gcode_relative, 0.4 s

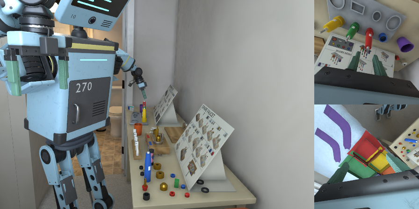R 337 -428 1232, 0 0 -100, 0 100 0, 110. L -57 744 983, 27 20 -94, -61 79 0, 37. Base. Camera 809 -761 1317, -44 87 -22, 89 45 4

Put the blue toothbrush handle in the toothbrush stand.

T2 G91 G1 X3.8 Y-2.6 Z2.2 A0.0 B0.0 C0.0 S44.0
